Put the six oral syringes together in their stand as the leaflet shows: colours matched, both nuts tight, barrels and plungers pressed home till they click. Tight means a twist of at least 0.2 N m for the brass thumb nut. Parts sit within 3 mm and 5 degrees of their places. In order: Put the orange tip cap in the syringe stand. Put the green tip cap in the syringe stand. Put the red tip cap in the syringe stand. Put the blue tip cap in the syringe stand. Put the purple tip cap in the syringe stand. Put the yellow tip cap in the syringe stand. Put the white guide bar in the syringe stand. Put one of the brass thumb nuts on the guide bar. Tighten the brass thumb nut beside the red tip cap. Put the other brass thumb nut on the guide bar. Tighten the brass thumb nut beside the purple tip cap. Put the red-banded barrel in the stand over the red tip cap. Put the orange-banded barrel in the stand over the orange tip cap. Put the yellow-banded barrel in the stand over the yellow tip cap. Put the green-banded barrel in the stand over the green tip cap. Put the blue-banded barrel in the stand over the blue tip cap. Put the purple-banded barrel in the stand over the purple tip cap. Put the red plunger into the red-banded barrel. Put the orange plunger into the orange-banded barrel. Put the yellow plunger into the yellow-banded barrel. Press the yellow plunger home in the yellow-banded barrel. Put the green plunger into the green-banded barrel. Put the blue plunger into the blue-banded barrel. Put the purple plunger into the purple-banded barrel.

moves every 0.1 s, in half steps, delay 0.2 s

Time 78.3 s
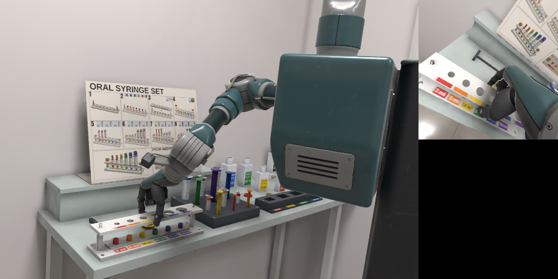C508 R471583468495600497433499574033t515514624i515578626m506545563r490543556l478542551e527498515

R504508497t500517498
R504508497t501517498i502485498
Rt501516498
hold
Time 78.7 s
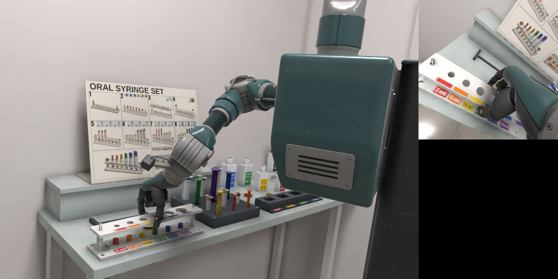C508 R471584468494600497433498574032t515514624i516578626m506545563r490543556l478542551e527499515

R501508498
Rt500517497i501484497
R504504497
R505500498i501484497
R505500498t501518497i502482497
Rt501519497i502481497
hold
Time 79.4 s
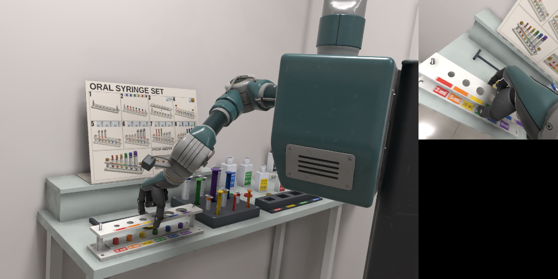C508 R471584468494600497433498574032t515515624i515578625m506545563r490543556l478542551e527499515

R498500499
Rt500520497
R497498496
R498498495t501519497
